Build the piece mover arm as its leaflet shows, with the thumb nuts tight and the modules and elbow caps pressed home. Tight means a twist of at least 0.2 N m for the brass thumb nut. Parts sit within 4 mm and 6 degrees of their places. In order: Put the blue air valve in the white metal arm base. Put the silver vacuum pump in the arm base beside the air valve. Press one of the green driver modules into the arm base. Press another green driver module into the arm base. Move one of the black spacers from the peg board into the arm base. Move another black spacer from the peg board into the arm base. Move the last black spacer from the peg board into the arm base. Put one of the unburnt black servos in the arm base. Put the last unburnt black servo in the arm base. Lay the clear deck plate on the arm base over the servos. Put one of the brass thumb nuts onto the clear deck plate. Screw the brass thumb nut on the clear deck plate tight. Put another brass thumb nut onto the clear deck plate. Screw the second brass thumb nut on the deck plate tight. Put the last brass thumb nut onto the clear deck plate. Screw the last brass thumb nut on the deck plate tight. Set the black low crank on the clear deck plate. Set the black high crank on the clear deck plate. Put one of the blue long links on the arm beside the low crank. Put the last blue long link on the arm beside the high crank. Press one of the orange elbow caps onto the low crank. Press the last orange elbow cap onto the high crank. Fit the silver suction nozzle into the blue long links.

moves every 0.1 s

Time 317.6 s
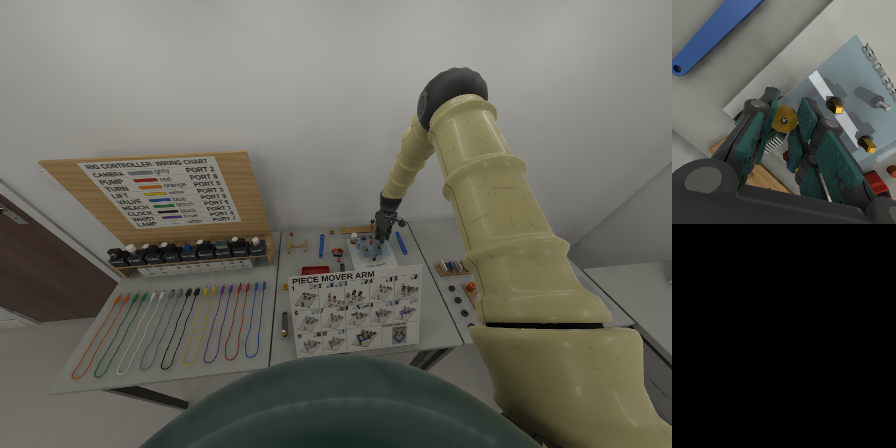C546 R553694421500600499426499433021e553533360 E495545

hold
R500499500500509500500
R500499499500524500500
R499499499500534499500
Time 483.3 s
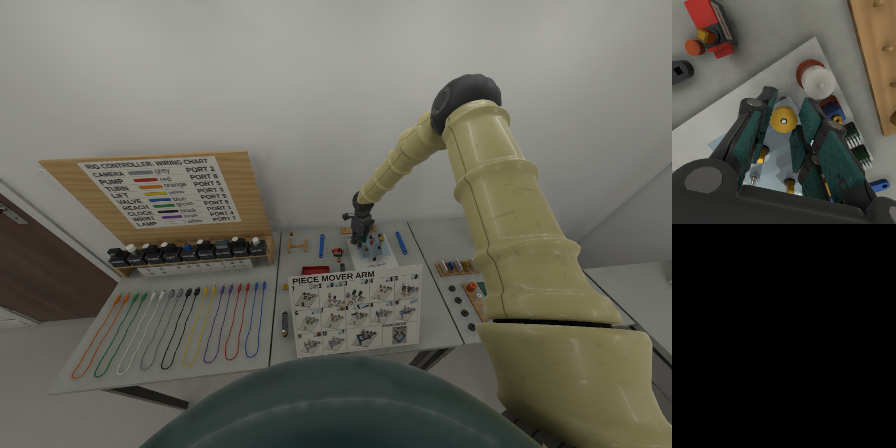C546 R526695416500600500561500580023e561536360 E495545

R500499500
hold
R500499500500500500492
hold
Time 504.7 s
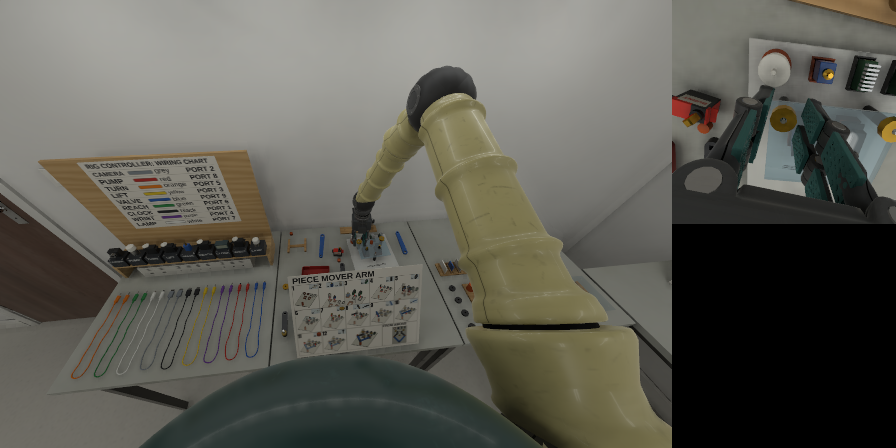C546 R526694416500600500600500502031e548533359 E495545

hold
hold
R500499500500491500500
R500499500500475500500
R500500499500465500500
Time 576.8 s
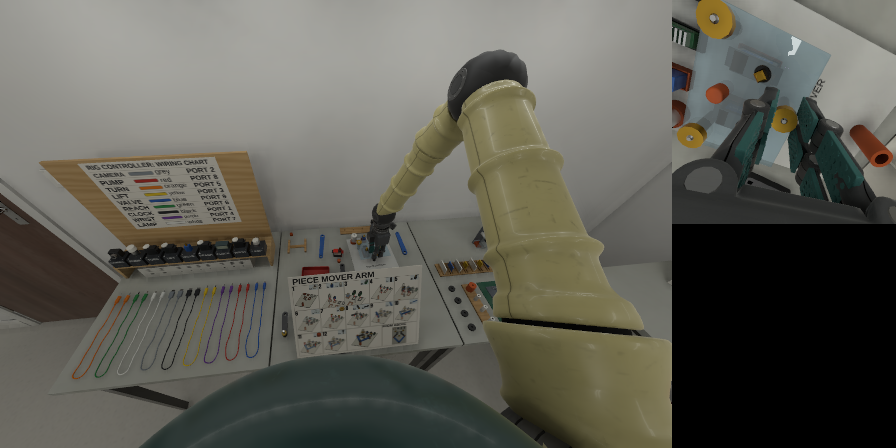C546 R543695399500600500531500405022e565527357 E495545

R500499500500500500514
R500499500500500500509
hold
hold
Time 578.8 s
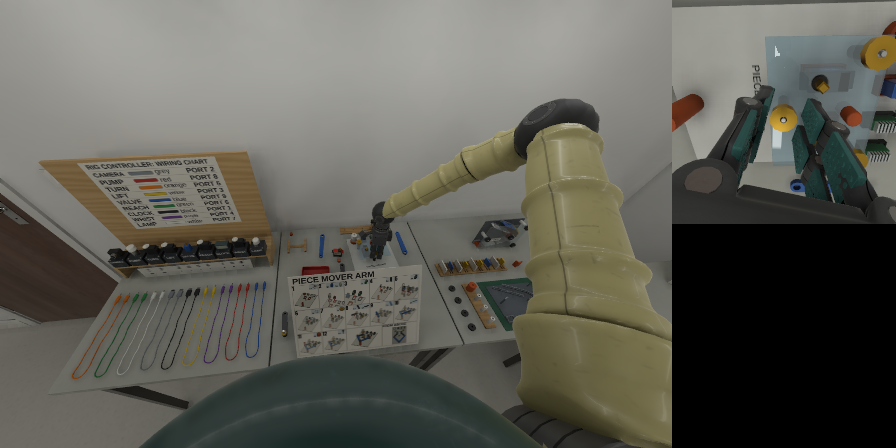C546 R543695399500600500507500600031e603544353 E495545

hold
hold
R499500500500500500486
hold
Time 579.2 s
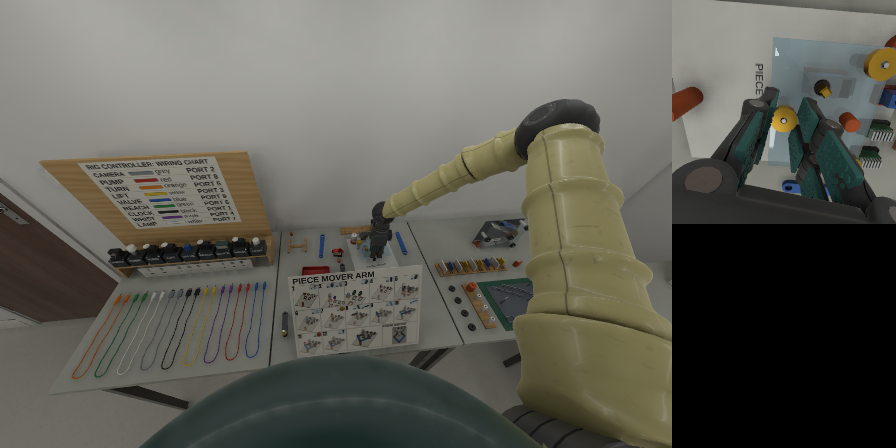C546 R543695399500600501503499600022e604544354 E495545

hold
hold
R500500500500501500492
hold
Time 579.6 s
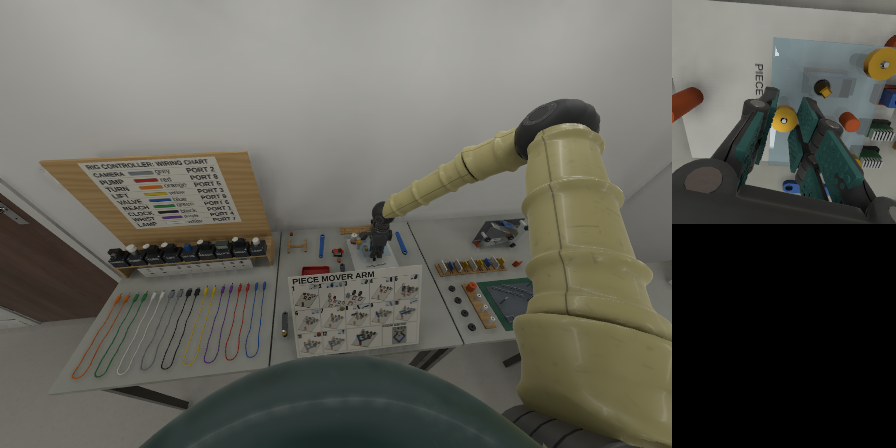C546 R543695399500600501504499600022e604544354 E495545

hold
R500500500500522500500e496498501
R500500501500544500500
R500500500500551500500
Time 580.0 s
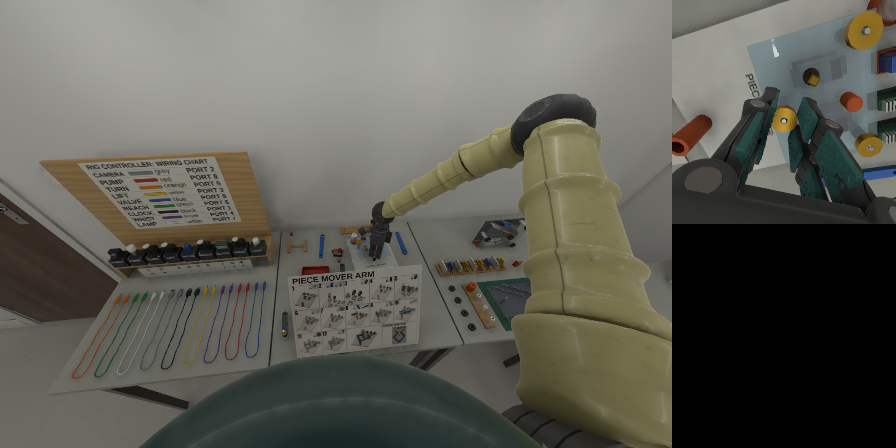C546 R543695399500600501545499589022e601542354 E495545

R499500500500552500500e482488504
R500500500500552500500
R500500500500552500500
R500500500500552500500e475488503
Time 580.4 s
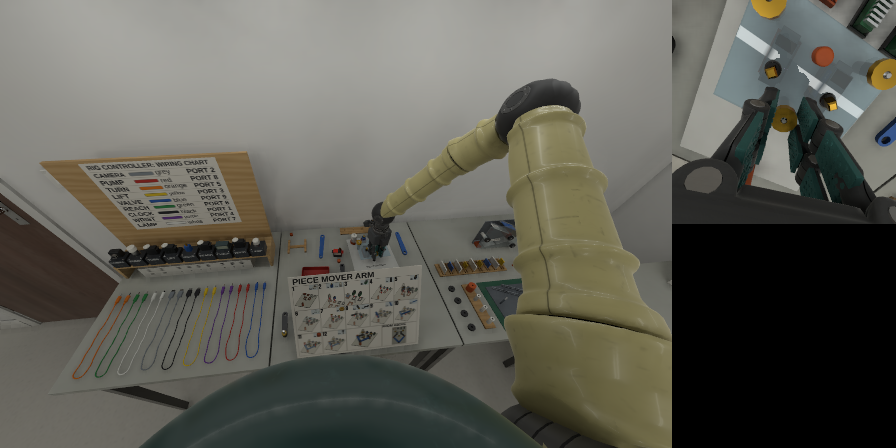C546 R543695399500600500592500540022e591537356 E495545

R500500500500552500500
R500500500500552500500
R500500500500552500500e470489503
R500500500500551499500
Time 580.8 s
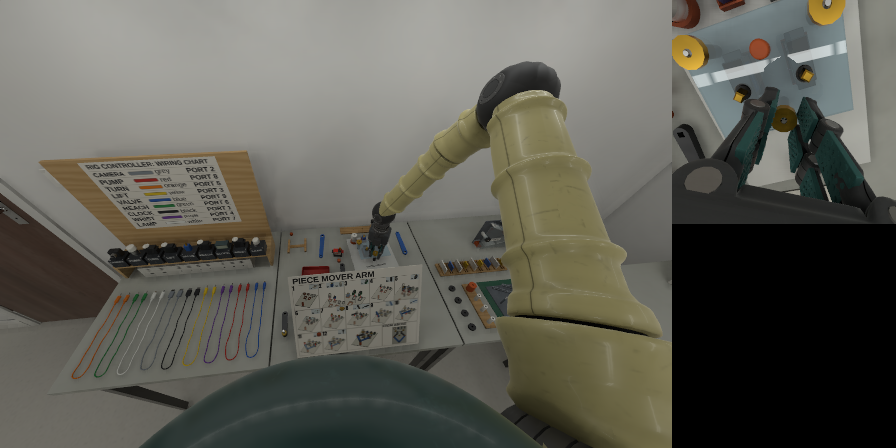C546 R543695399500600500588500453022e580531357 E495545

R500500500500552499500
R500500500500552500500e471492502
R500500500500548500500
R500500500499529499500
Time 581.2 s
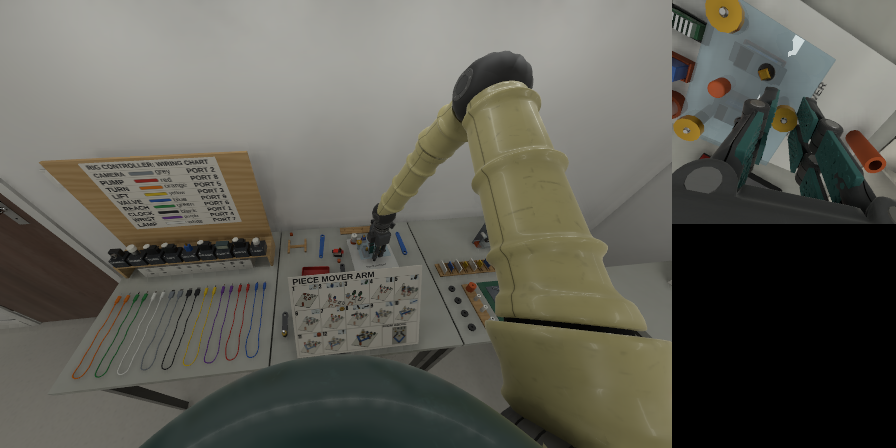C546 R543695399500600500539500408022e567527357 E495545

R500500500499510499500
R500500500500501500500
hold
hold
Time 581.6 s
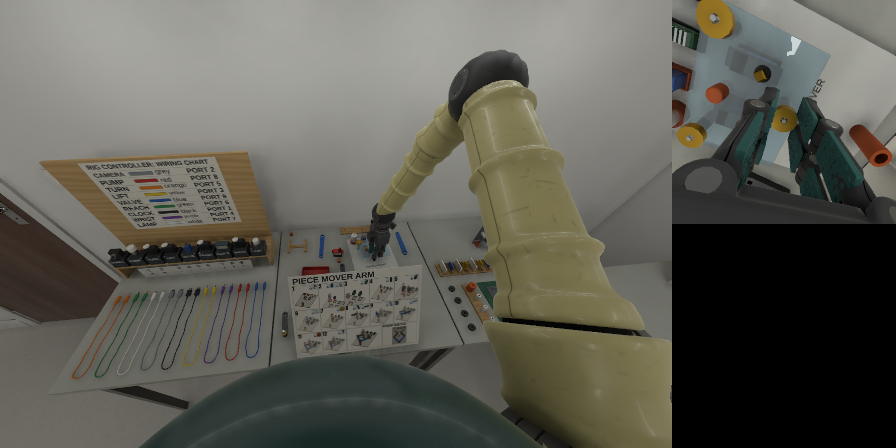C546 R543695399500600500531500405022e565527357 E495545

R500500500500500500515
R500500500500500500509
hold
hold
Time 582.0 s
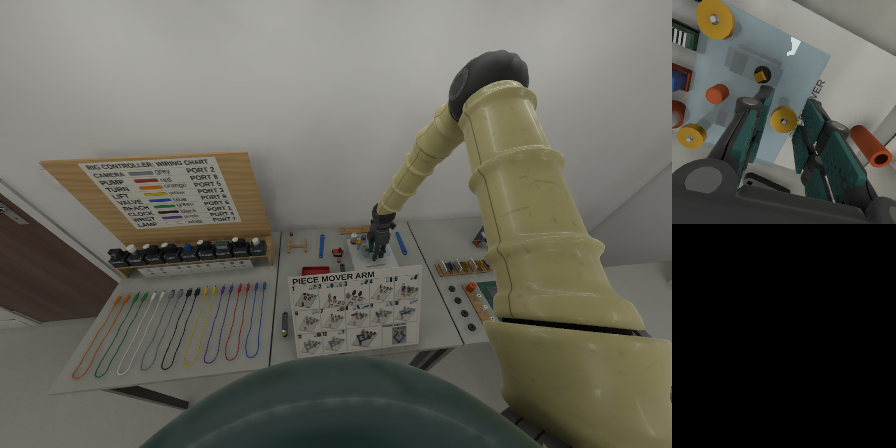C546 R543695399500600500531500405031e565527357 E495545

R500499500500496500500
R500499500500478500500
R499500500500458500500e524506499
R500500499500450500500
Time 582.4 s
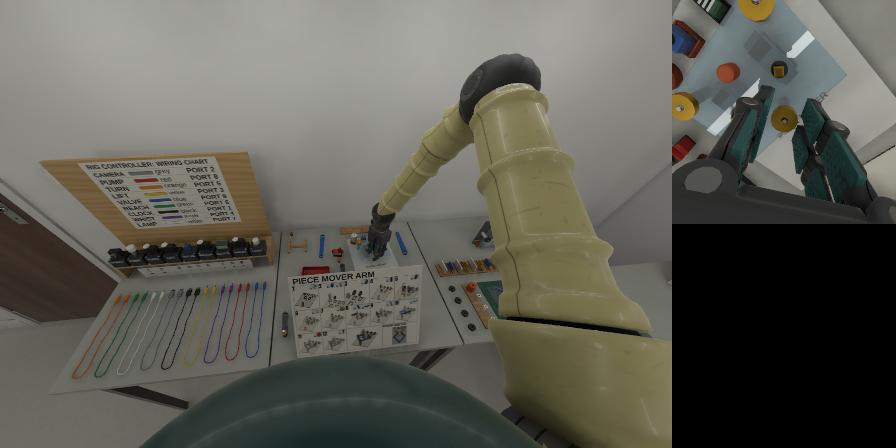C546 R543695399500600500561499420031e571528357 E495545

R500500499500449500500e531509498
R500500500500448500500
R500500500500448500500
R499499500500448500500e531513497
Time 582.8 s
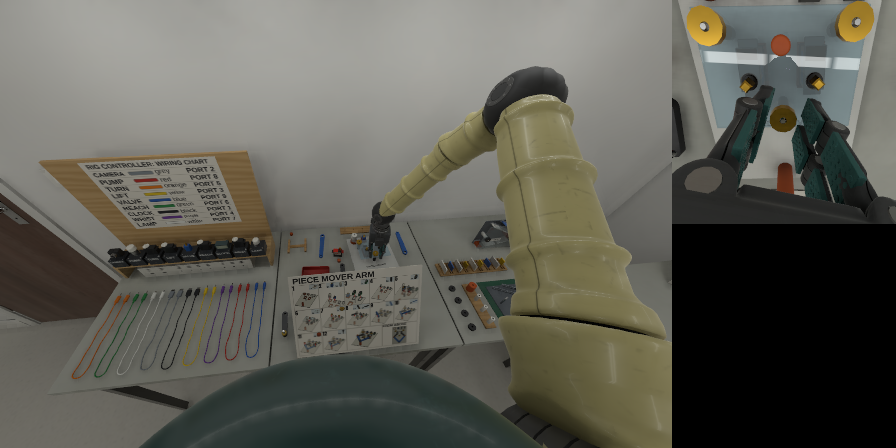C546 R543695399501600500600499498031e584532356 E495545

R499500500500449500500
R500500500500449500500
R500500500500448500500e526514496
R500500499500448500500
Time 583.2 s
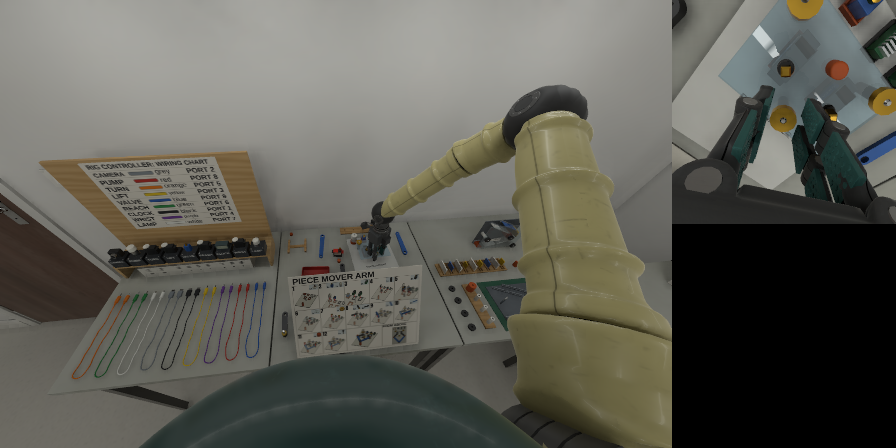C546 R543695399501600500571499570031e596539355 E495545

R500500499500449501500e522514496
R499500500500449501500
R500500500500452500500e516512496
R500500500500470500500
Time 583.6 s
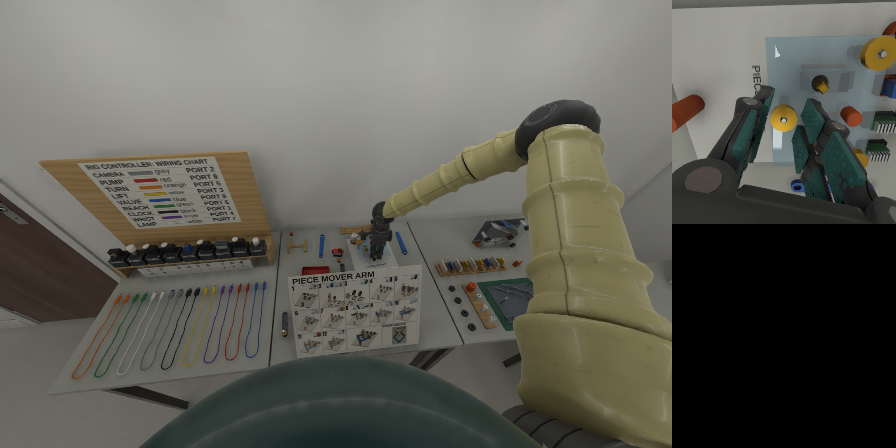C546 R543695399500600500512500599031e604544353 E495545

R499499500500490500500
R499499500
hold
hold
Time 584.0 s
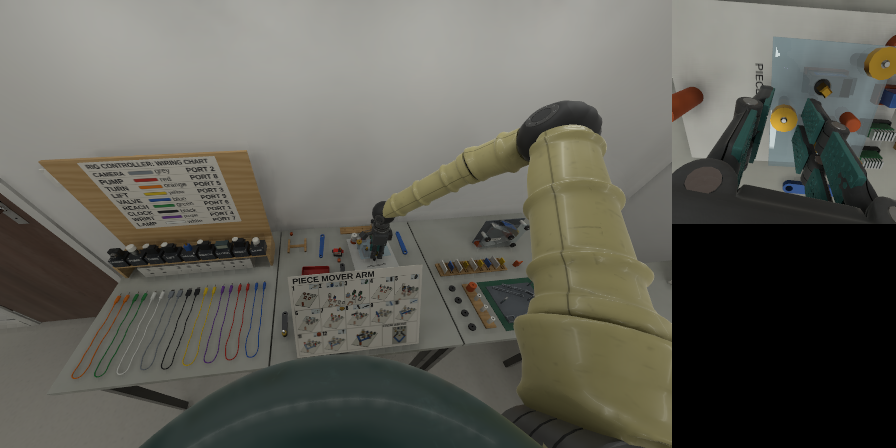C546 R543695399500600500503500600031e605544353 E495545

R500500500500500500486
hold
hold
hold
hold
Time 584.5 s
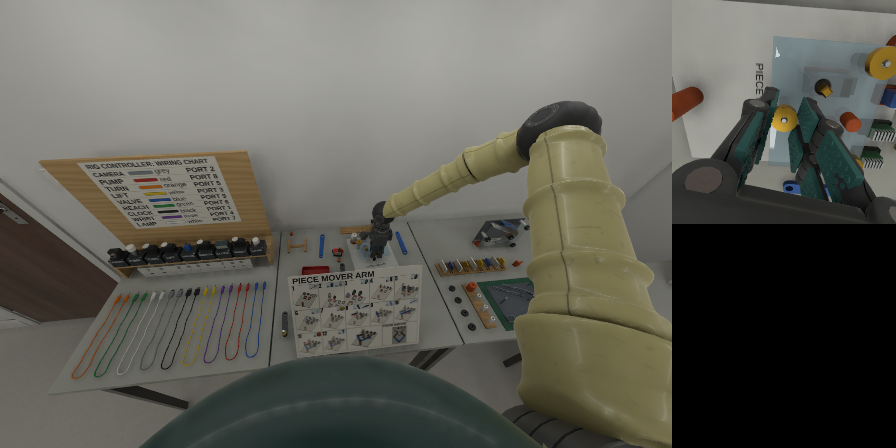C546 R543695399500600500503500600022e605544353 E495545

R499499500500500500492
hold
hold
R499499500501522500500
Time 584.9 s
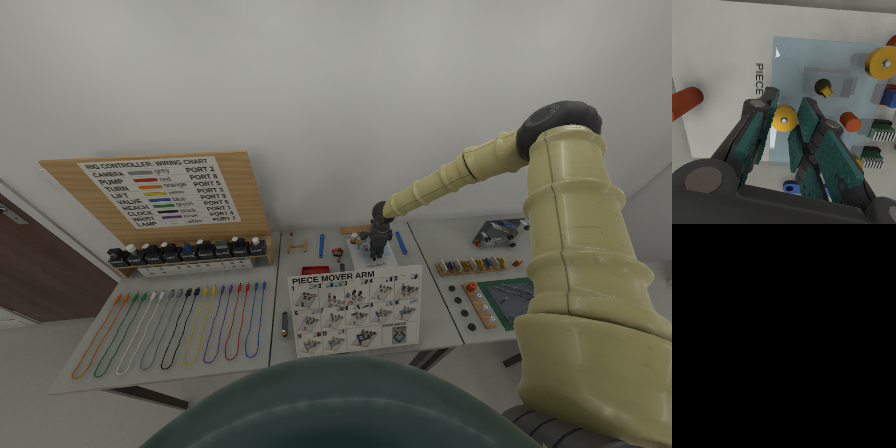C546 R543695399500600500503500600022e605544353 E495545

R499499500501544500500e487490503
R499499500500552500500
R499499500500552500500e481487504
R499499500500552500500
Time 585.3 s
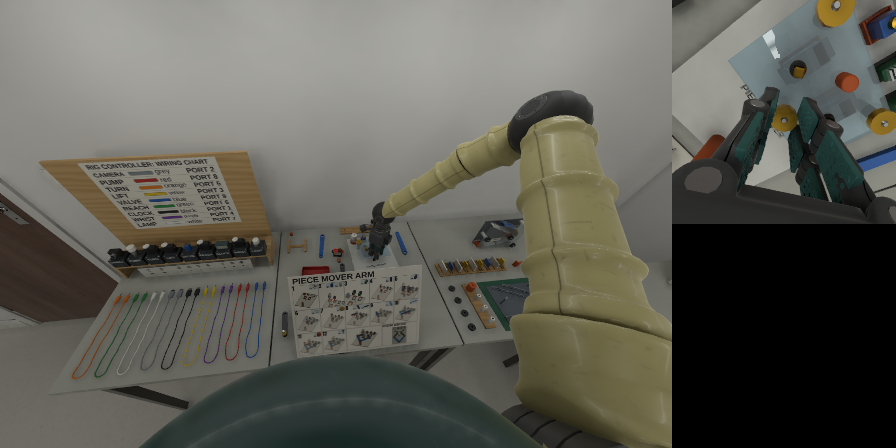C546 R543695399500600500569500572022e598540355 E495545

R499499500500552500500e477487504
R499499500500552499500
R499499500500551499500e474487503
R499499500500552500500
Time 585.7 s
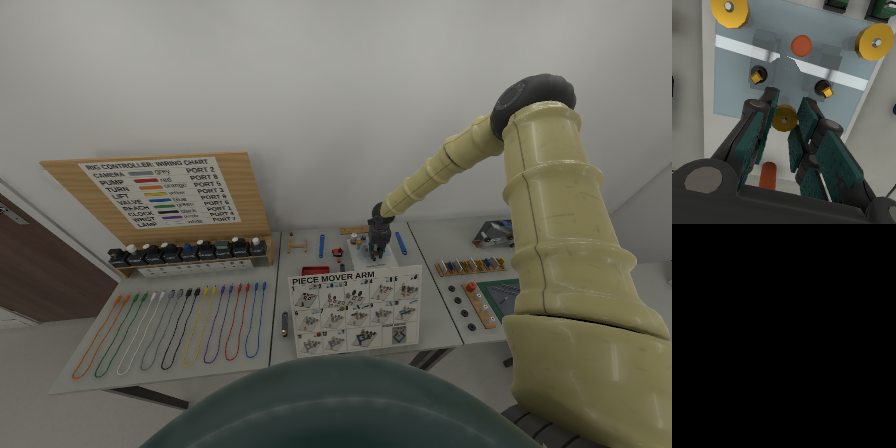C546 R543695399500600500600500501022e588534356 E495545

R500499500500552500500
R500499500500552499500
R500499500500552499500e470490502
R500499500500552499500
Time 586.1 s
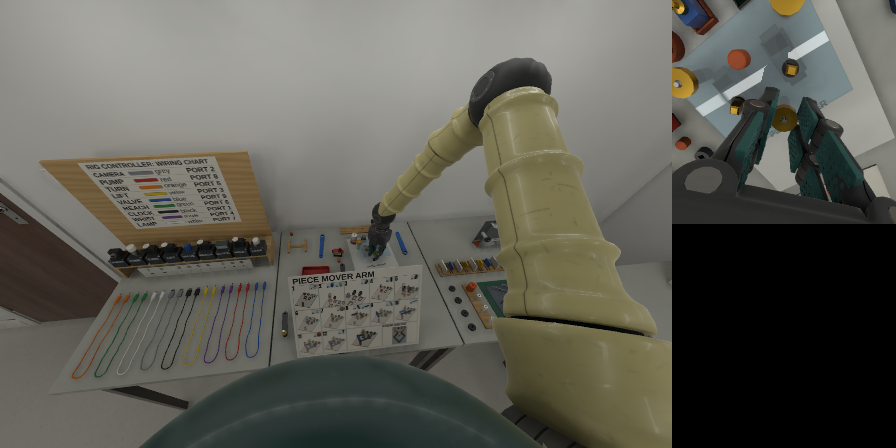C546 R543695399500600500570500429022e575529357 E495545

R501499500500548500500
R501499500500529500500
R501499500500510499500
hold
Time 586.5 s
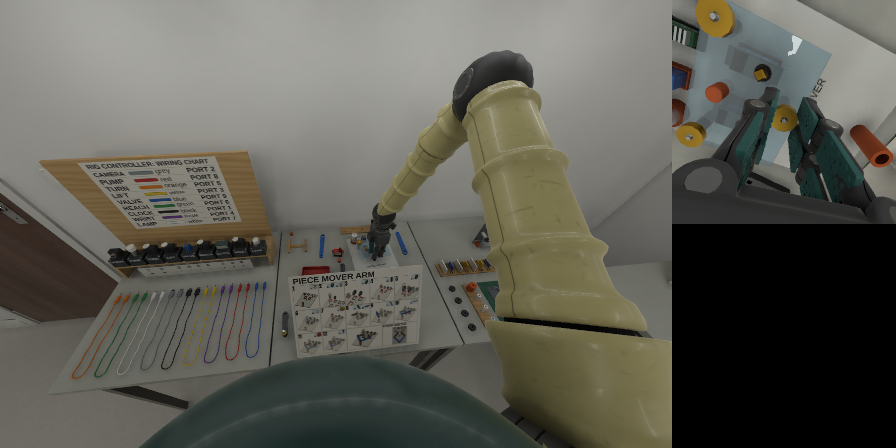C546 R543695399500600500531500405022e567527357 E495545

hold
R500500500500500500500
hold
hold
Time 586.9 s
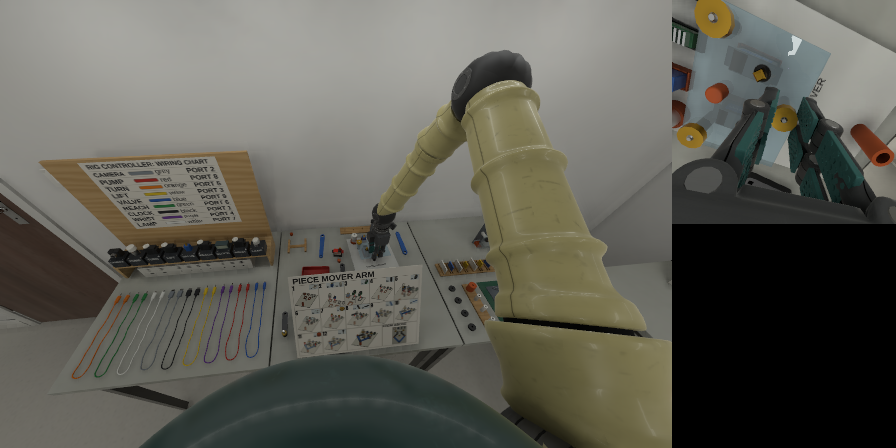C546 R543695399500600500530500405022e566527357 E495545

hold
R500500500500500500500
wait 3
R500500500500500500515
R500500500500500500509
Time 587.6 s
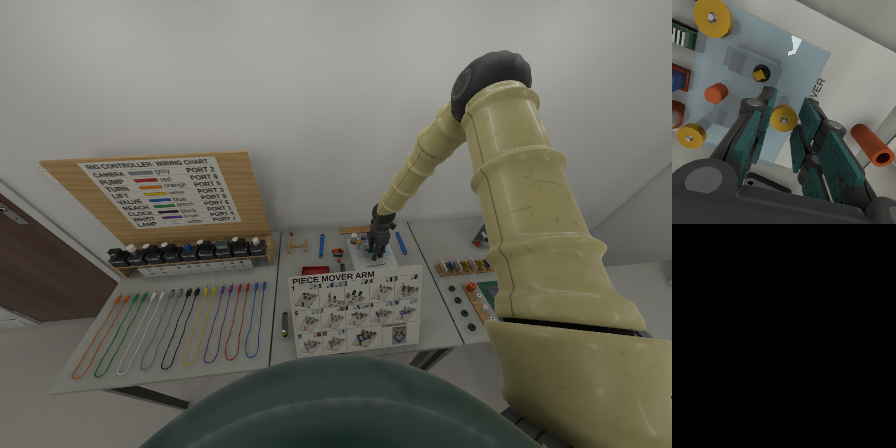C546 R543695399500600500530500404037e566527357 E495545

hold
hold
hold
R500499500500485499500
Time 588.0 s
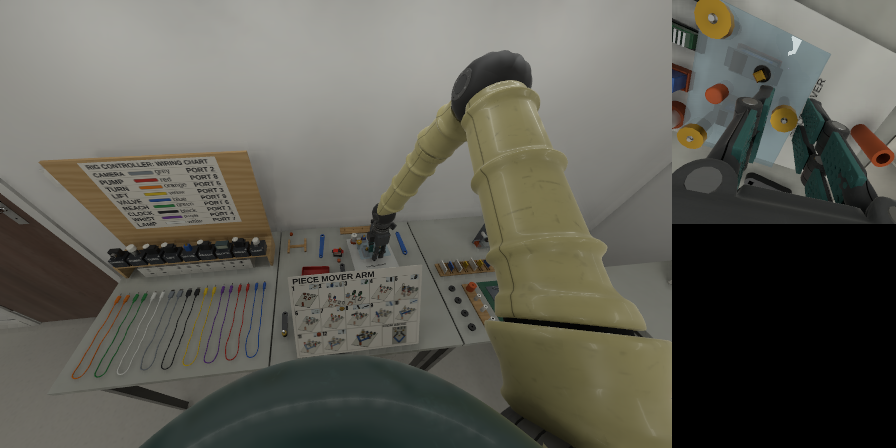C546 R543695399500600500533500405031e567527357 E495545

R500499500500463499500
R500499500500451500500e531508499
R501500499499449500500
R501500500500449500500
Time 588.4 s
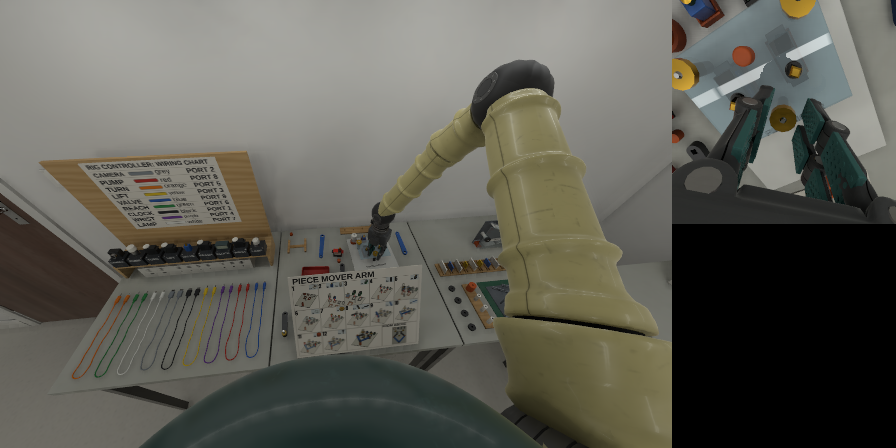C546 R543695399501600500588499452031e577530357 E495545

R499499500500448500500e532512497
R499499500500448500500
R500500500500449500500
R500500500500449500500e528514496
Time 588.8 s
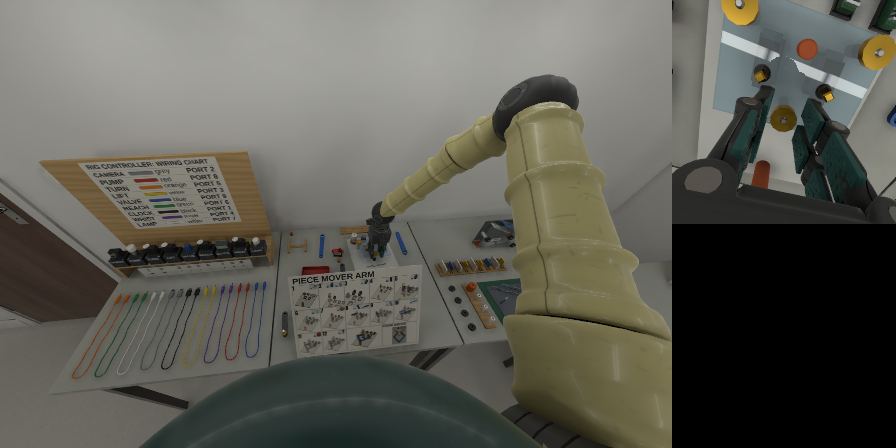C546 R543695399501600500596499529031e589535356 E495545

R499500500500448500500
R500500499500448500500
R500500499500449500500e521514496
R499500500500448500500
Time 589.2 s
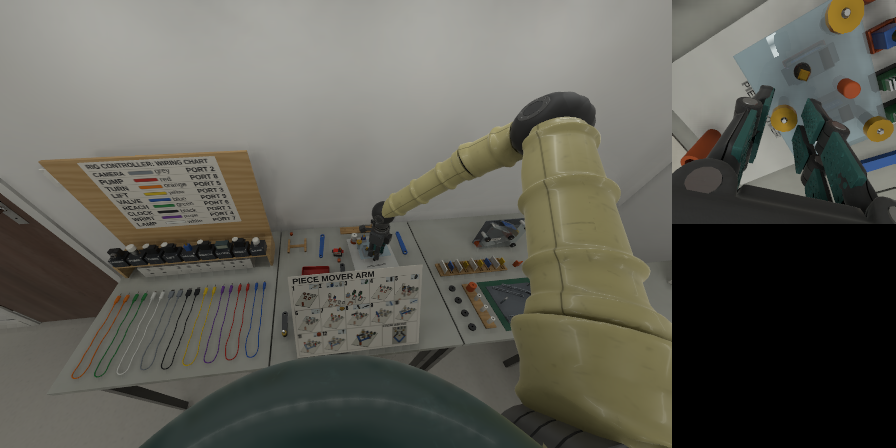C546 R543694399501600500546499589031e600541354 E495545

R500500500500449500500e518513496
R500500500500462500500
R500500500500483500500
R499499500
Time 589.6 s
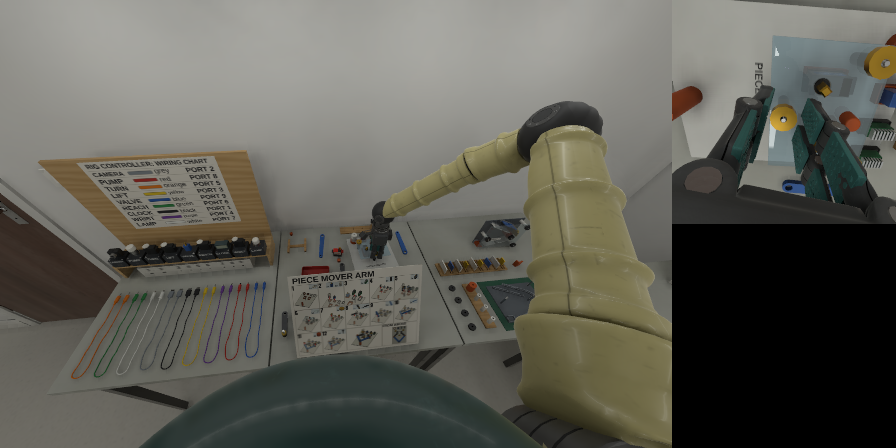C546 R543695399500600501503499600031e605545353 E495545

hold
R499500500500500500486
R500500500
hold
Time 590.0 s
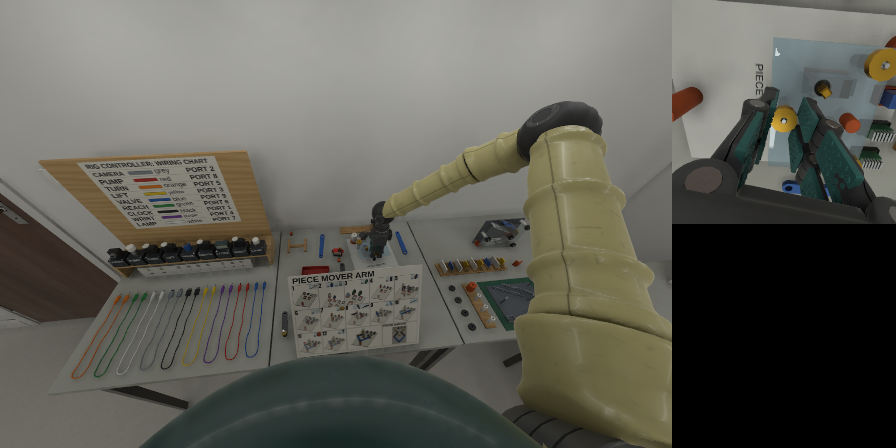C546 R543695399500600500503500600022e605545353 E495545

hold
hold
R500500500500501500492
hold
hold
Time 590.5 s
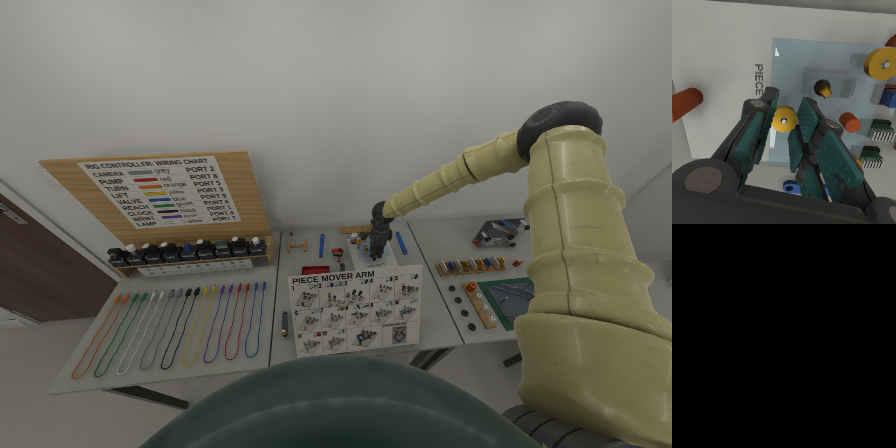C546 R543695399500600501504499600022e605545353 E495545

R500500500500522500500
R500500500500544500500e489491503
R500500500500551500500
R500500500500552500500
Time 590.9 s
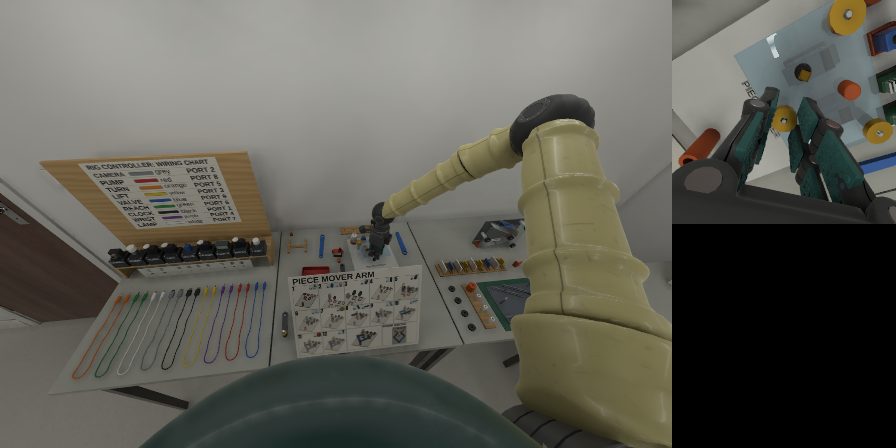C546 R543695399500600501553499585022e601542354 E495545

R500500500500553500500e480488503
R500500500500553500500
R500499500500552500500e477487504
R500499500500552500500
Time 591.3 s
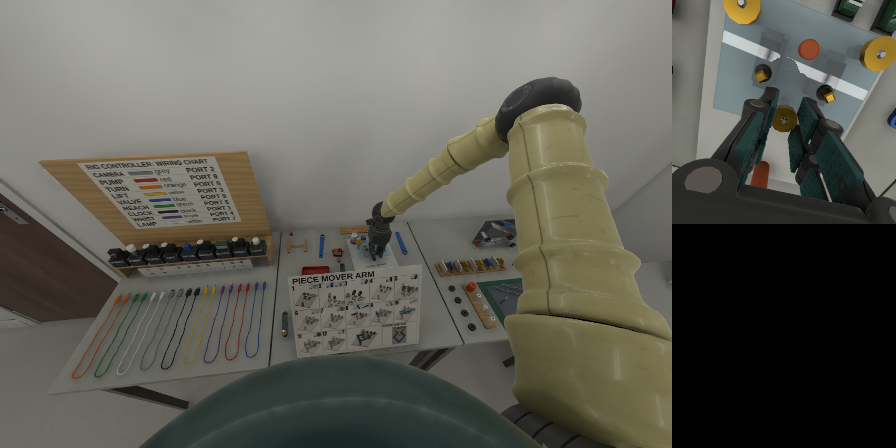C546 R543695399500600500599500511022e591536356 E495545

R500499500500552500500
R499499500500552500500e471488503
R499499500500552499500
R499499499500552499500
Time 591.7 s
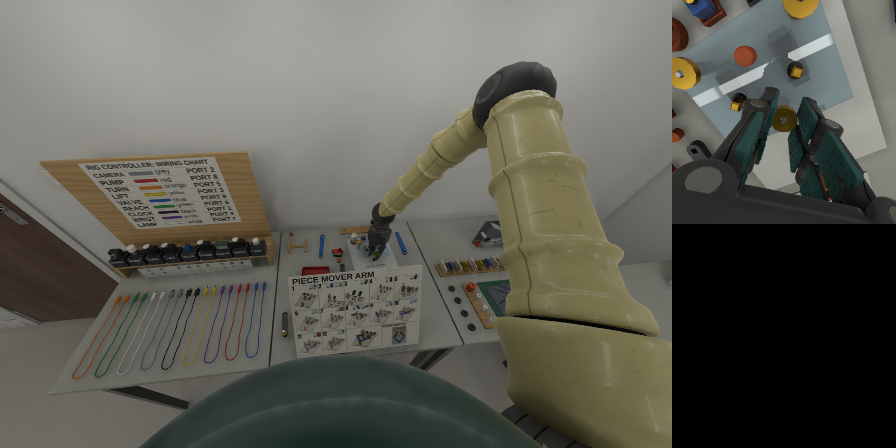C546 R543695399500600500583500444022e578531357 E495545

R499499500499552500500e471491501
R499499500499548500500e476494501
R499499500500530499500
R499499500500510499500
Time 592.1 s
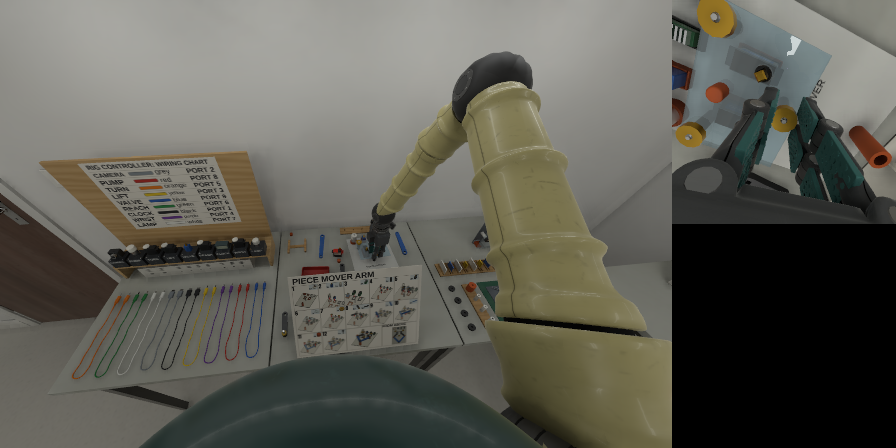C546 R543695399500600500531500405022e567528357 E495545

hold
R499499500500500500500
hold
R499499500
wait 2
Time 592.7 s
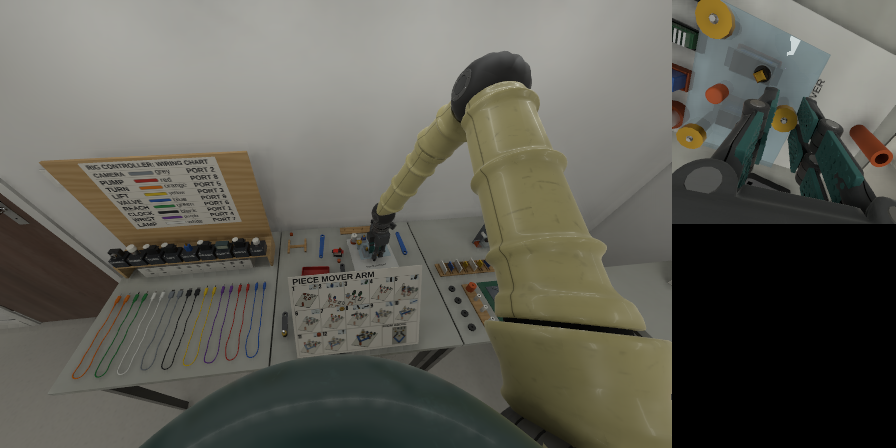C546 R543695399500600500530500405022e567527357 E495545

R499499500500499500514
R499499500500499500509
hold
hold
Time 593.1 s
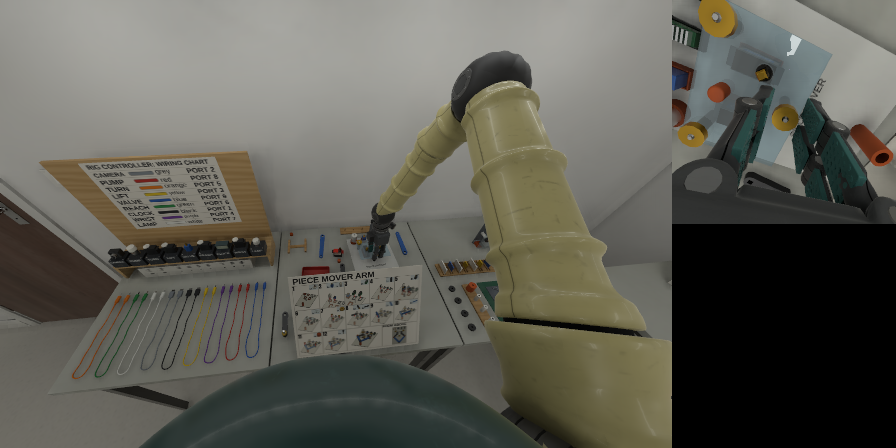C546 R543695399500600500531500405031e567527357 E495545

R500500499500488500500e511503499
R500500499500467500500
R501500500500453500500
R501500500500449500500e532510499
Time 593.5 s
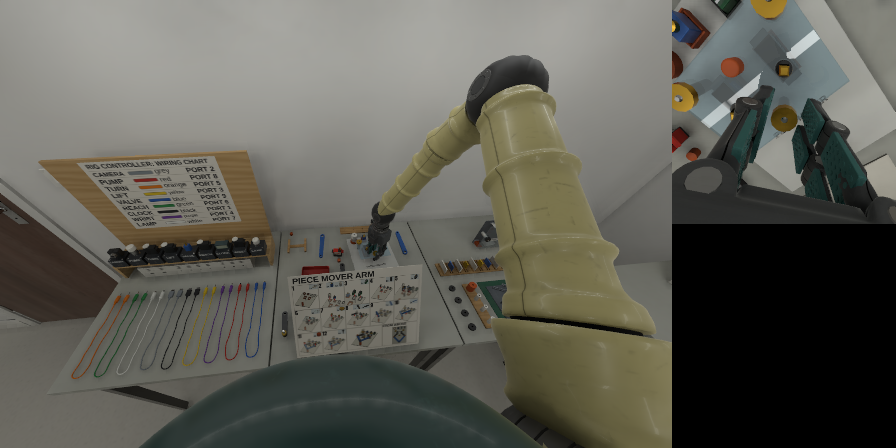C546 R543695399501600500575499434031e574529357 E495545

R500500500500448500500
R500499500500448500500
R499499500500448500500e531513496
R499500500500448500500
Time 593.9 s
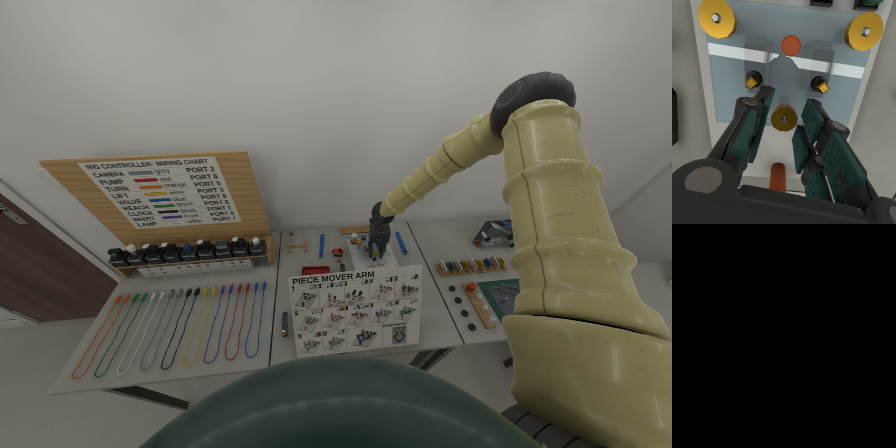C546 R543695399501600500600499508031e588534356 E495545

R500500500500449500500
R499500500500449500500e526514496
R499500500500449500500
R501500500500448500500
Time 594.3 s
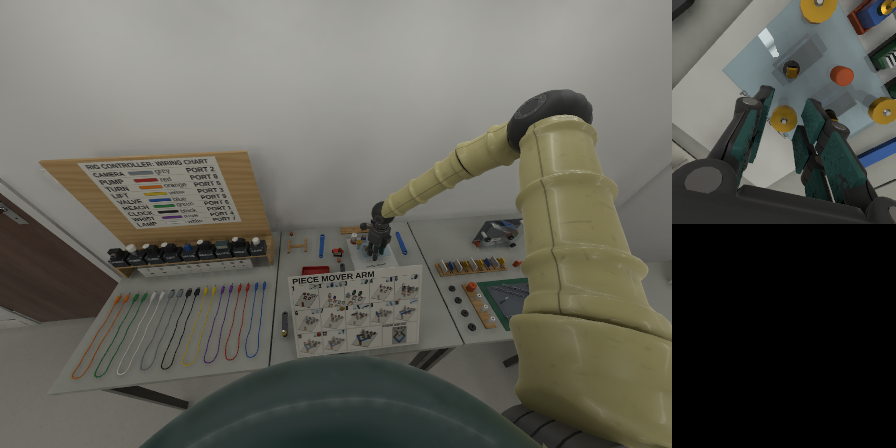C546 R543695399500600501564499577031e598540354 E495545

R500499500500448500500e520513496
R499500500500449500500
R500500500500460500500
R500499500500481500500
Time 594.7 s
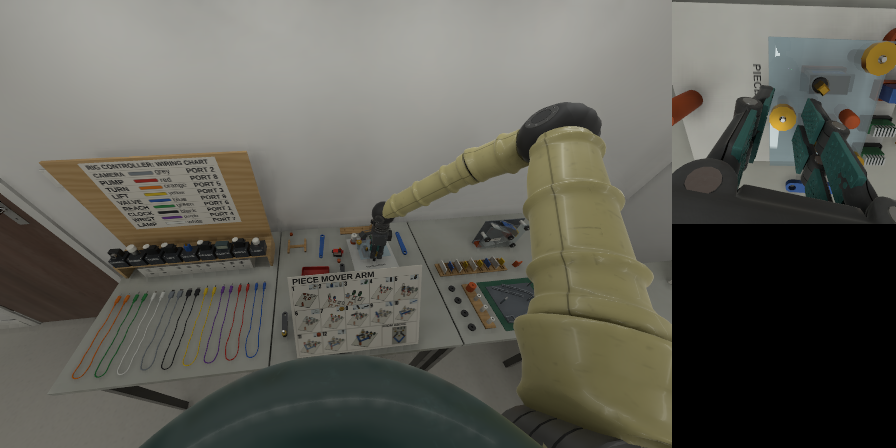C546 R543695400500600501504499600031e605545353 E495545

hold
R499500499
R499500500500501500486
R500500500
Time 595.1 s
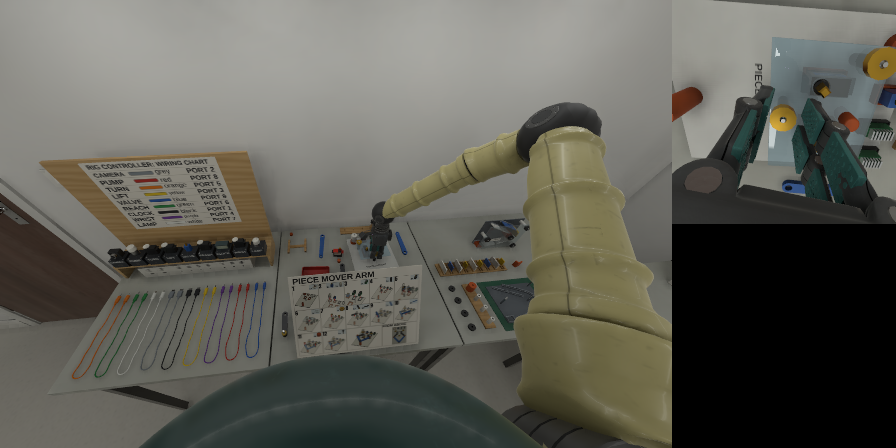C546 R543695400500600501504499600026e605545353 E495545

hold
hold
hold
R500500500500500500492
hold
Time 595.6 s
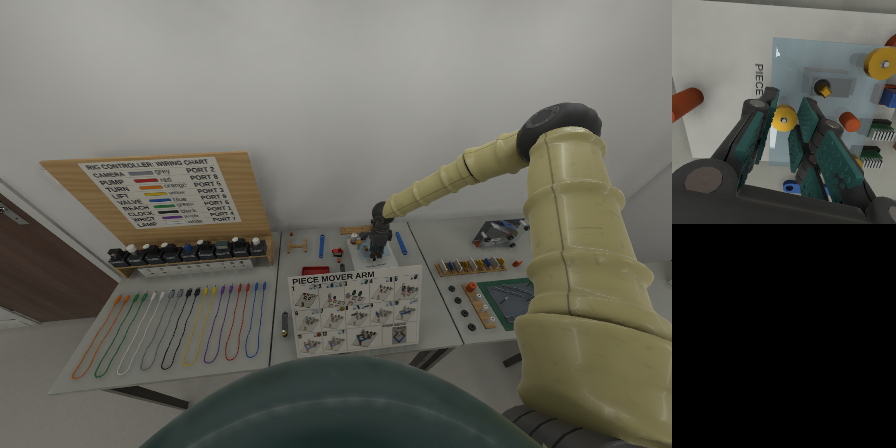C546 R543695399500600500504500600022e605545353 E495545

hold
R500499500500522500500e497497500
R500499500500544500500
R500499500500551500500e485489503
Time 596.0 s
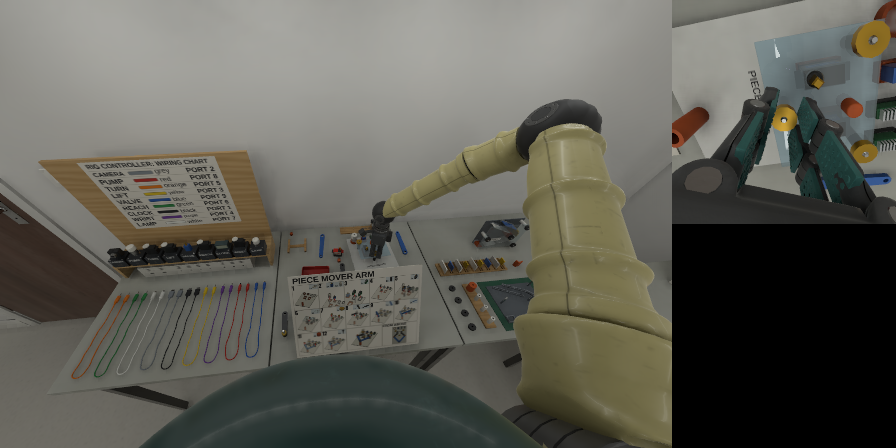C546 R543694399500600500536500593022e603543353 E495545

R499500500500496500500
hold
R500500500500486500504
hold
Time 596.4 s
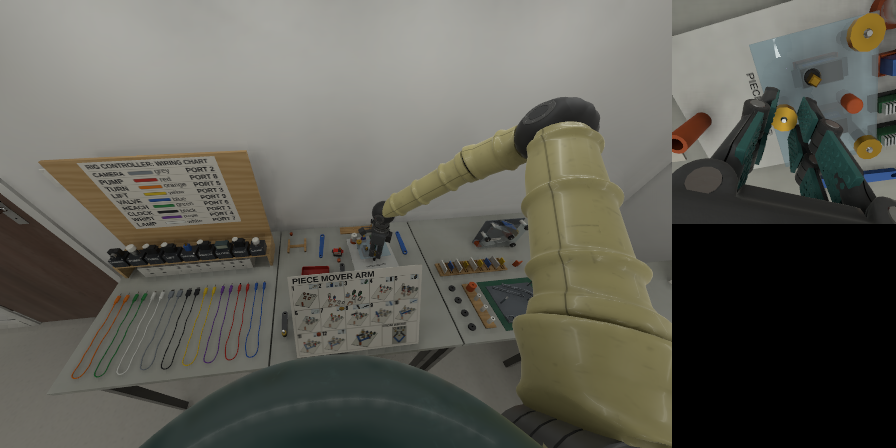C546 R543695399500600500533500594022e603543354 E495545

hold
R500500500500500500490
hold
hold
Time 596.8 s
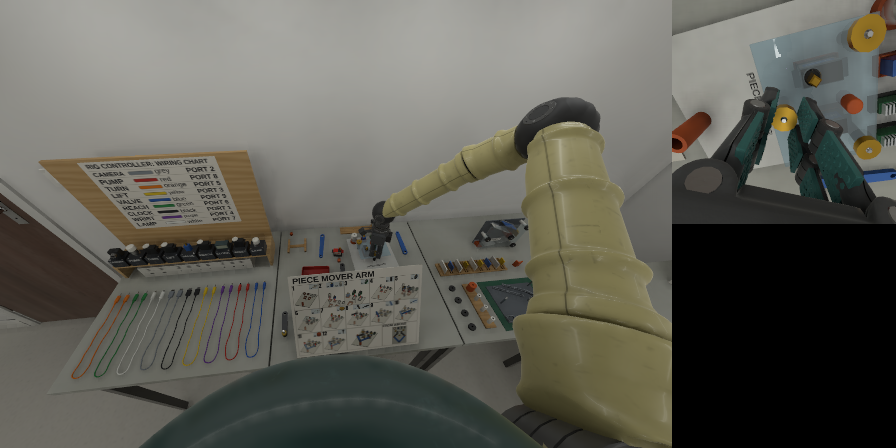C546 R543694399500600500533500595022e603543354 E495545

R499500500500503500500
R499500500500507500500
R499500500500509500500e499499500
R500500500500510500500
